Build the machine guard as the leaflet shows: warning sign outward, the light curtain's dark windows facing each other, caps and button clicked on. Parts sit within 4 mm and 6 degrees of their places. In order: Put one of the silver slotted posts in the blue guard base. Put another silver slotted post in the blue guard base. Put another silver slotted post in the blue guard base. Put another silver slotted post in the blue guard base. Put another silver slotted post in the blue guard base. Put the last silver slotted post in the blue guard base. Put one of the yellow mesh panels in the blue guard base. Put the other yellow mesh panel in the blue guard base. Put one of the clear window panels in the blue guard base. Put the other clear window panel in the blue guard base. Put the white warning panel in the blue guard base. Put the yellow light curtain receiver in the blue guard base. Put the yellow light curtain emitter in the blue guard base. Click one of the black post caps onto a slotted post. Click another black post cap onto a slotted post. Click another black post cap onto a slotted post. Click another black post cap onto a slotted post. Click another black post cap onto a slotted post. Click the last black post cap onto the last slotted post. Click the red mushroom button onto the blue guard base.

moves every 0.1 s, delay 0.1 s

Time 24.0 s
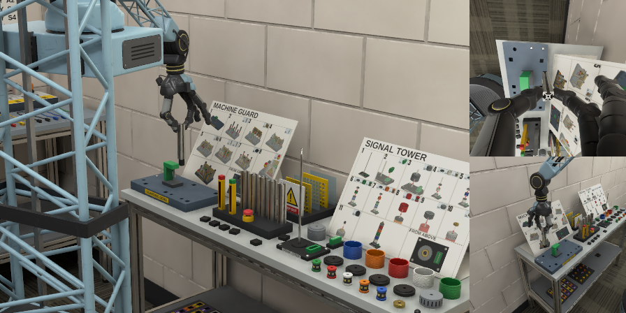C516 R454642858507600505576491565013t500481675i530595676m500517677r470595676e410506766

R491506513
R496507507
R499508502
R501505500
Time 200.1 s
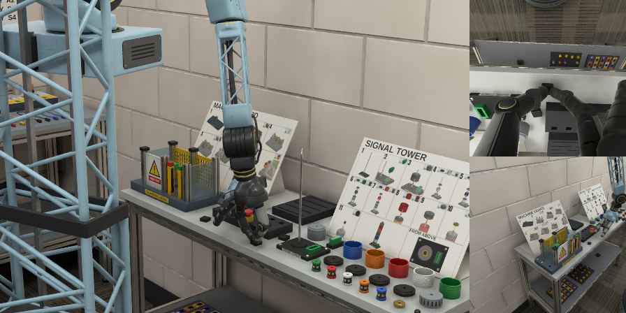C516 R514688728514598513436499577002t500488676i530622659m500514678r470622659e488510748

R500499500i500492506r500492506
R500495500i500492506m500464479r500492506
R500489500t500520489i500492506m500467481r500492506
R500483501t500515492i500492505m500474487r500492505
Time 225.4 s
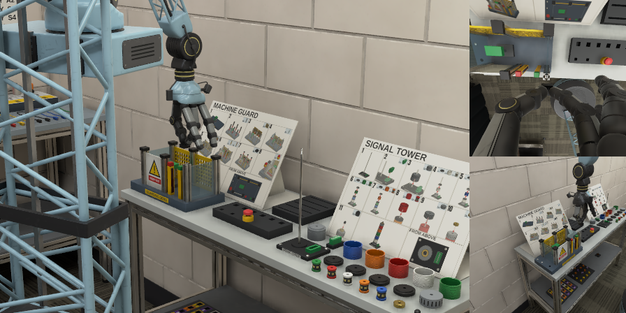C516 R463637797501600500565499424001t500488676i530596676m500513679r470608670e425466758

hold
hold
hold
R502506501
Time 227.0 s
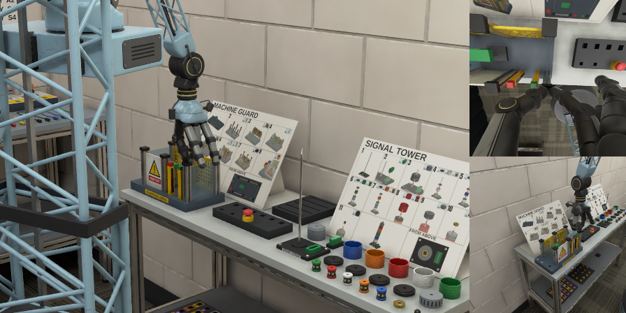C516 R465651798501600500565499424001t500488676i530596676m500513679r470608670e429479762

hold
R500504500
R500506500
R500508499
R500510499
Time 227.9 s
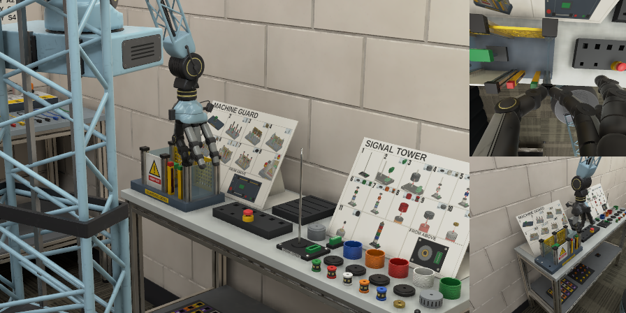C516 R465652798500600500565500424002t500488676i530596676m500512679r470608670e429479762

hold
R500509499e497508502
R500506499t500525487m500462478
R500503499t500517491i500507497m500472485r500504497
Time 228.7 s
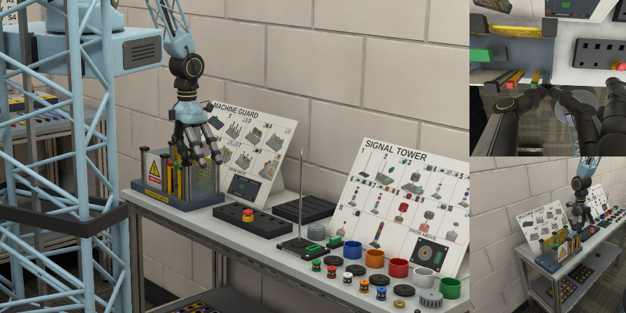C516 R465652798500600500565500424005t500484675i530613666m500513677r470614666e428479762

R500498500t500494501i500510492m500506501r500509492
R500495500t500498500m500501500
R501491499t500498500i500505496m500501500
R503490497500497500500t500495500m500505500r500503497
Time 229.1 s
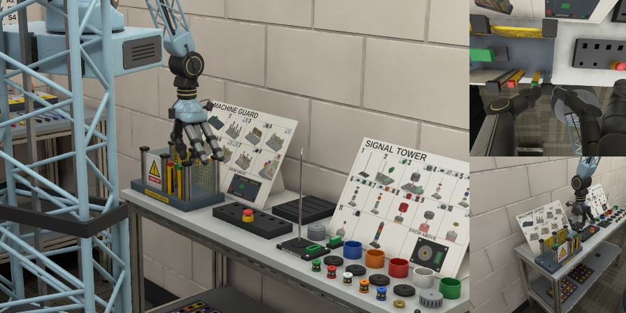C516 R465650798501600500565500424020t500477676i530622660m500521678r470623659e428478762

R507491494499493501500t500492500i500502498m500509500
R513494490499487501500t500491500m500509500
R519498485499481501500
R526502478498474501500
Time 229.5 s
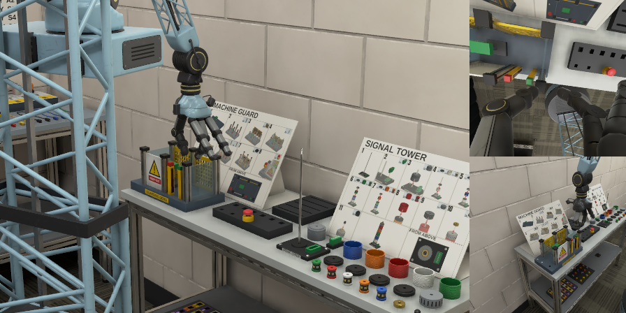C516 R468647795500600499575499433036t500470676i530624657m500529678r470622659e431474760

R533506472498467501500
R539513466497462501500
R546519462497459500500
R548524460497458500500
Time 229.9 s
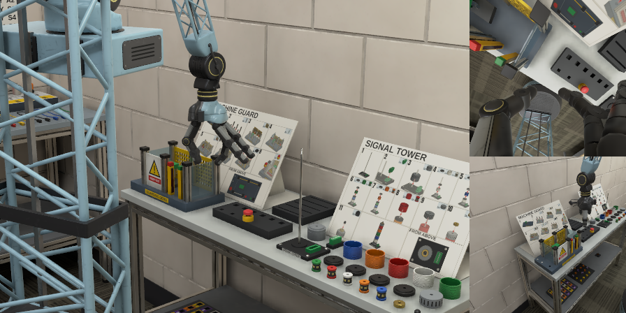C516 R483651783501600496597498478040t500467676i530624657m500531678r470622659e449474757

R547527460497458500500
R542529463498461500500
R536529469498464499500
R528526476499470498500
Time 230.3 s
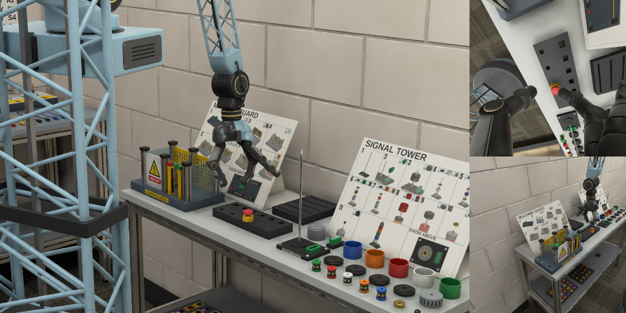C516 R502662767505600494593498536040t500467676i530624657m500531678r470622659e471481752

R521523481499477498500
R515517487500485499500
R509511492500491499500
R505504497500496499500
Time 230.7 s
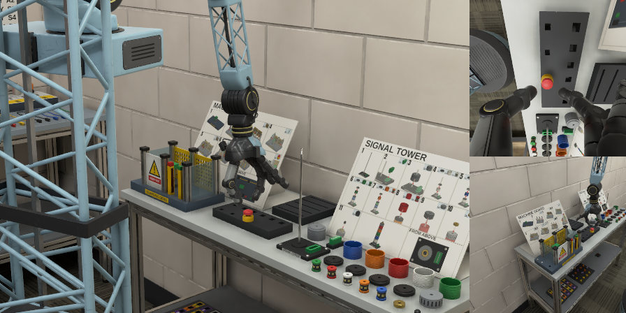C516 R511672760508599495577497564040t500467676i530624657m500531678r470622659e482490749

hold
hold
R498506500
R497512502500500501500
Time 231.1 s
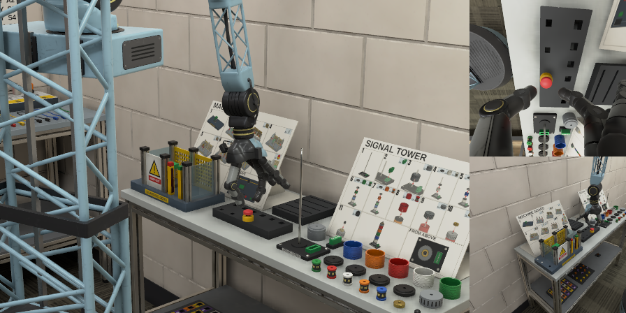C516 R511672759509599495576497565040t500467676i530624657m500531678r470622659e481491749

R497518502
R500520501t500502500m500498500r500502498
R500518499t500505500m500495500
R500513500t500509500m500491500
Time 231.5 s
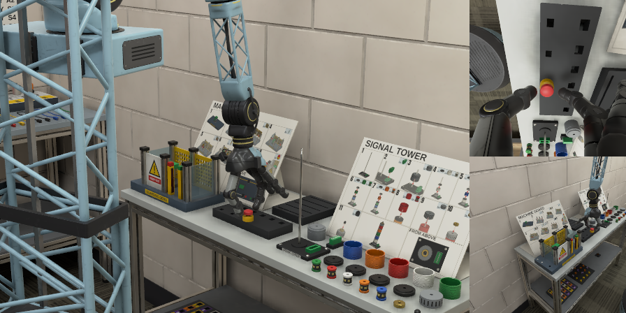C516 R510680760508600494576498565039t500468676i530624657m500530678r470622659e482497750

R500507500t500511500m500489500r500503497
Rt500502500m500499500
Rt500506498i500497502m500491497r500502498
Rt500514494i500493506m500477490r500499501
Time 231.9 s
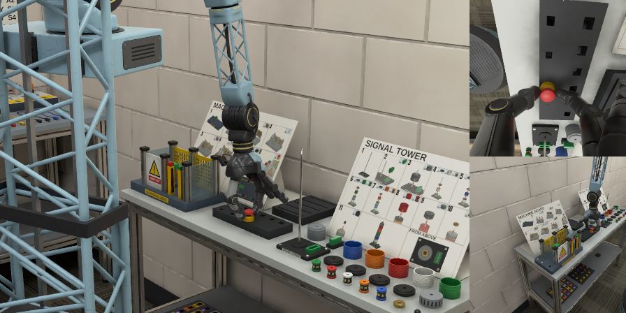C516 R510682760508600494576497565026t500474676i530624657m500523678r470621660e482501750

Rt500523490i500493506m500465483r500495504
Rt500523490i500492506m500466483r500493506
Rt500523490i500492506m500466483r500492506
R500497500t500523491i500492506r500493505
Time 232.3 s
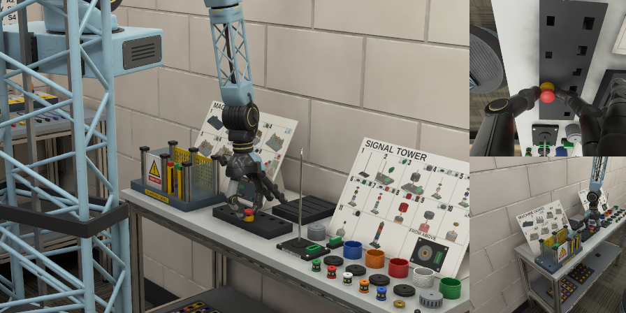C516 R510682760508600494576497565021t500477675i530616664m500521677r470616665e483501750

R500493500i500492505r500495503
R500486500i500492505r500499501
R499481501i500492505r500501499
R497475504i500492505m500465483
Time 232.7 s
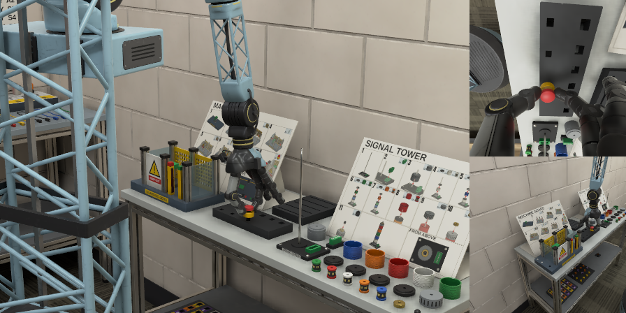C516 R510677760508600495576497565021t500477675i530605671m500521677r470605672e482496750

R493471508
R485468515500499500500
R478467523
R470466534499498500500
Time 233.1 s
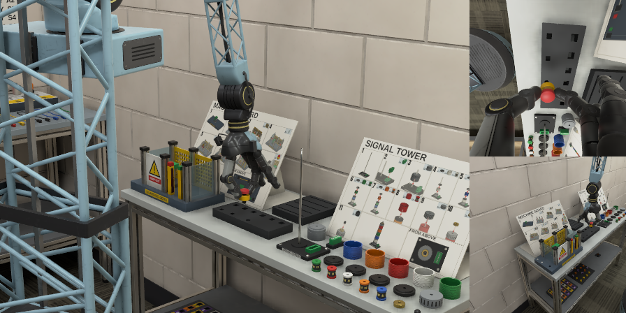C516 R506666764508600495575497566021t500477675i530599675m500521677r470603673e478487750

R463466541499497500500
R458466545499497500500
R457468546500497500500
R456471548500496500500
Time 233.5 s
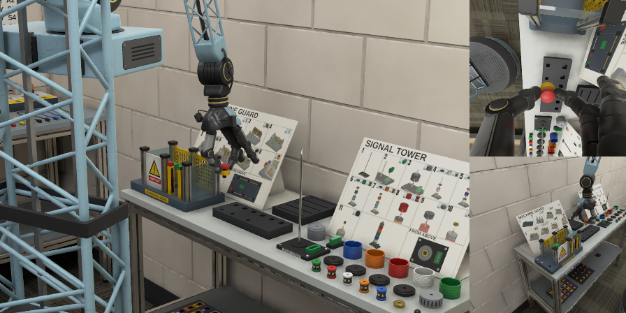C516 R490652782509599495573497568021t500477675i530599675m500521677r470603674e460476755

R456474548500495500500
R455478548499495500500
R456481548500495500500
R457484548500495500500
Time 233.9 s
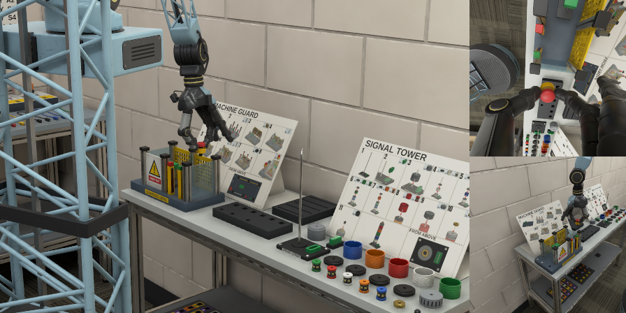C516 R469640804509599495568497574021t500477675i530599675m500521677r470603674e437470758

R457487547500495500500
R456490548500495500500
R455493548500495500500
R456497547500495501500
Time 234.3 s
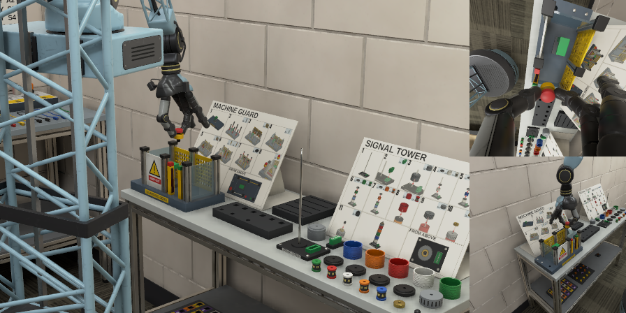C516 R453636822509599495563498578021t500477675i530599675m500521677r470603674e427473760

R456501547501496501500
R458505545501497500500
R460509543501497500500
R466514536
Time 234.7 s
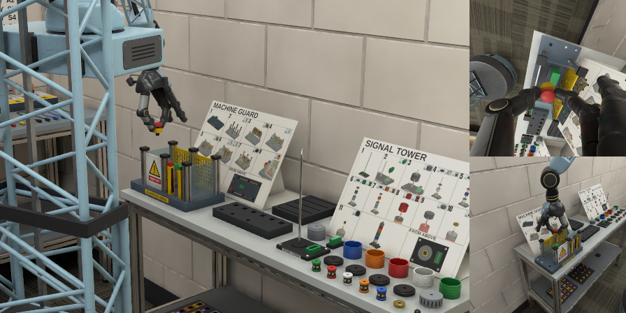C516 R435637841509599496559498581021t500477675i530599675m500521677r470603674e416484763

R474519528501498500500
R484526519
R490533511
R495540505
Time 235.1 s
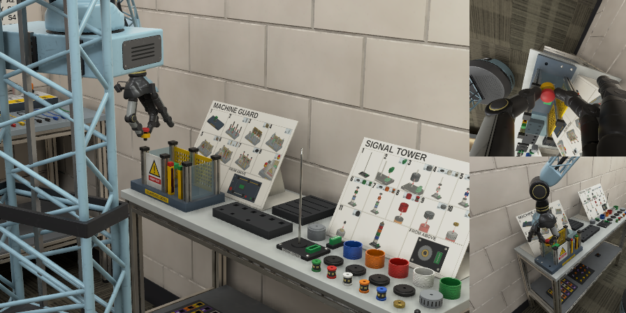C516 R425646852510599496557498582021t500477675i530599675m500521677r470603674e411501766

R499543501
R501544499
R501540499
R501530499
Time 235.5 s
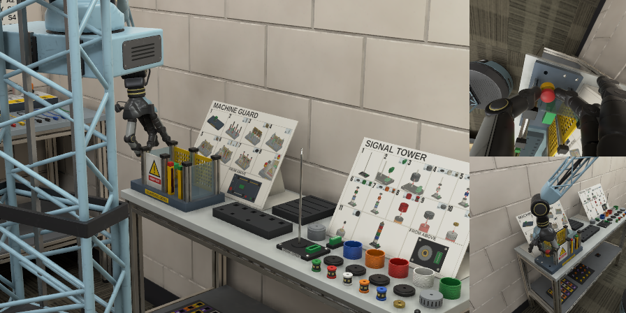C516 R424663853509599496557498582021t500477675i530599675m500521677r470603674e412519767

R501520500
R501509500
hold
hold
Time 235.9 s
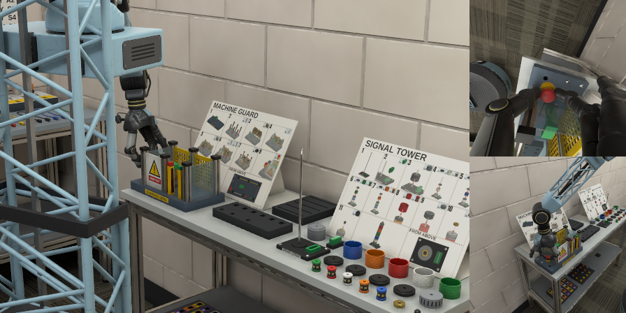C516 R424671853509600496557498582021t500477675i530599675m500521677r470603674e413529766

hold
R497506499
R495512498
R496517497
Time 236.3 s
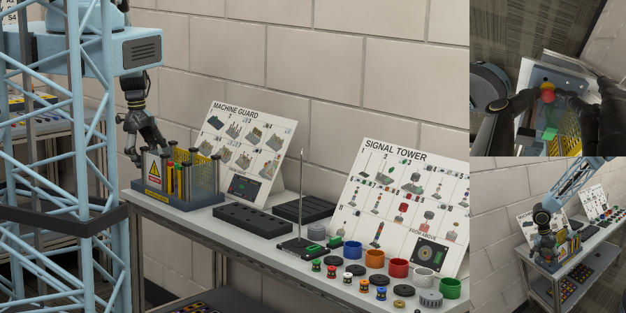C516 R423672853509600497557498582020t500477675i530599675m500521677r470603674e413529766

R499517499
R500515499
R500513500
R500510500
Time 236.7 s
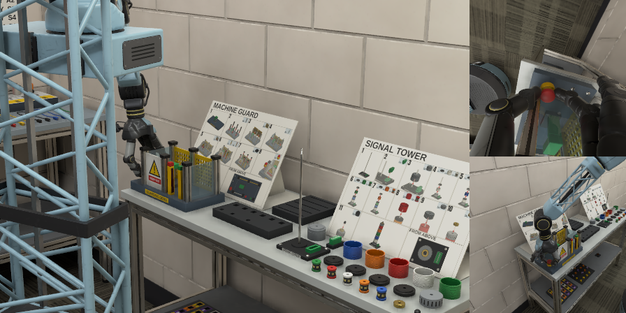C516 R423679852509600496557498582020t500477675i530599675m500521677r470603674e413537765

R500509499
R500508500
R500507500
R500508499
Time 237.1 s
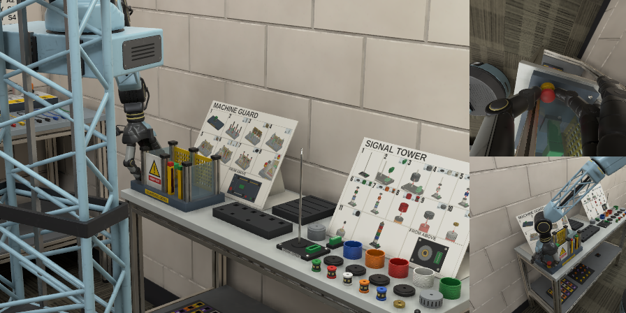C516 R423682852509600497557497582020t500477675i530599675m500521677r470603674e413542763

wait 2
R500503500
R500500500
R500498500
R500497500
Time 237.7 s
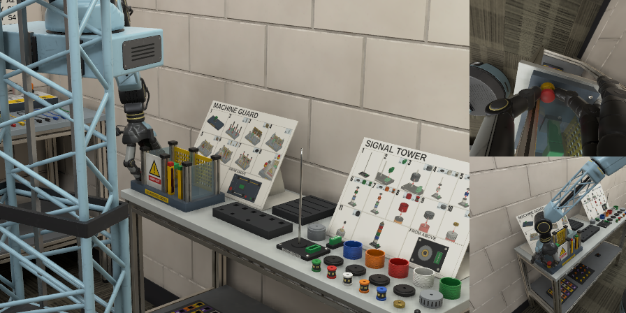C516 R423682852509599497557497582020t500477675i530599675m500520677r470603674e413542764

R500496500
R500495500
hold
hold
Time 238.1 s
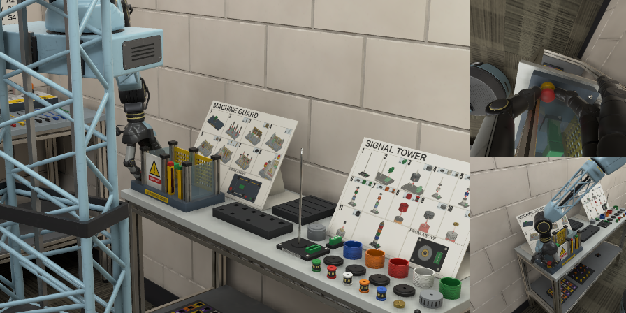C516 R423681852509600497557497582021t500477675i530599675m500521677r470603674e413541764

R500497500t500512496m500482493r500503498
R500498500t500500499m500499500r500501500
R500499500t500499500m500501500
R500500500
Rt500500499m500500499
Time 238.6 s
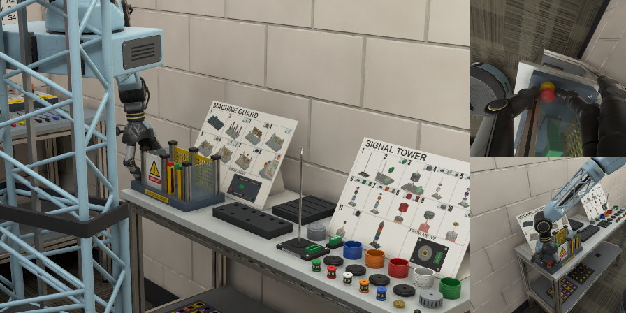C516 R423681852509600497557497582025t500475676i530599675m500523678r470603674e413541764

Rt500499500i500502499m500501500
Rt500496500i500505497m500505500r500503498
Rt500492500i500514491m500509500r500512492
Ri500518488m500507500r500513491
R500499499t500495500i500515490r500511492
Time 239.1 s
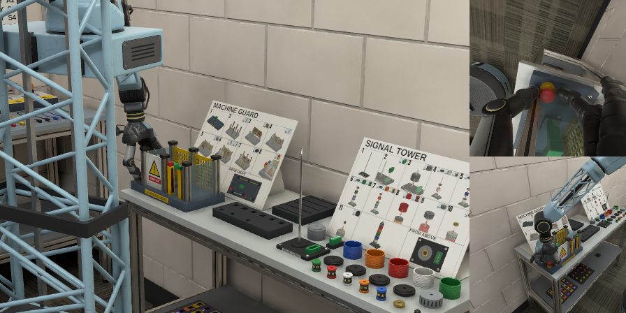C516 R423681852509600497557497582036t500470675i530607670m500528678r470610669e413541764

R500493499t500498500i500512490r500507495
R500486500i500507494
R500477501i500504496r500505496
R500470500r500507494
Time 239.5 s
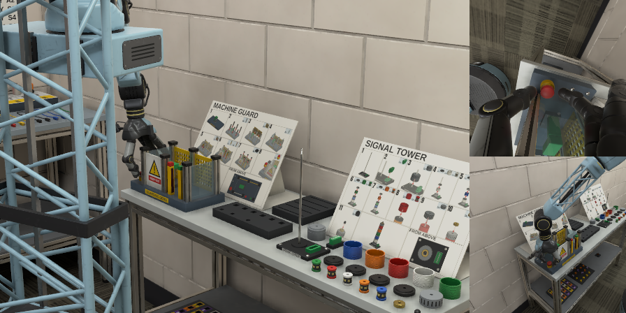C516 R423677852509600497557497582041t500467675i530619662m500531678r470618663e413537765

R500459500
R500452499i500505496r500504496
R500449500
R500451500
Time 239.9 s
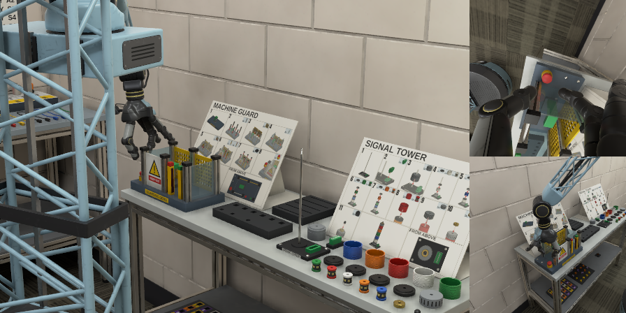C516 R423658852509600498557497582041t500467675i530621660m500531678r470622659e411513767

R500457500i500504496r500504496
R500465500
R500475500r500505496
R500483500i500504496r500505496
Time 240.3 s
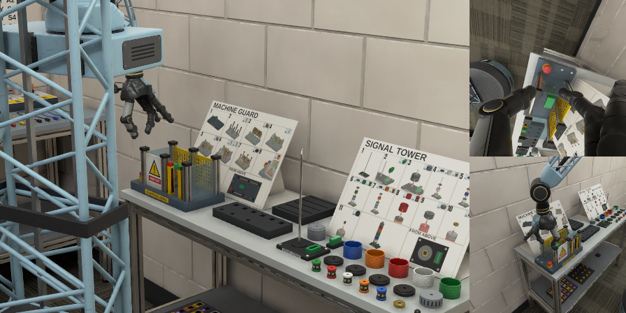C516 R423643852509600497557497582041t500467675i530622660m500531678r470622659e410500766

R501492500r500503497
hold
R500500500
Rr500503497
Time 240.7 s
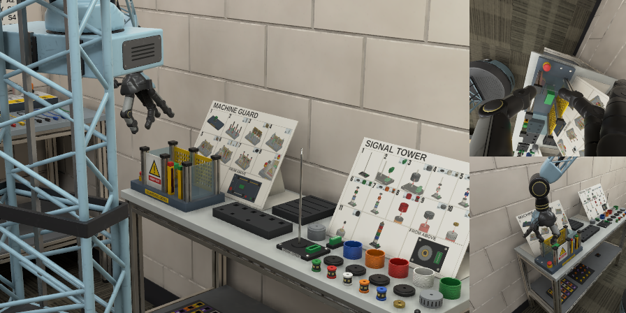C516 R423641852509600497557497582041t500467675i530622660m500531678r470622659e410498766

hold
hold
hold
hold
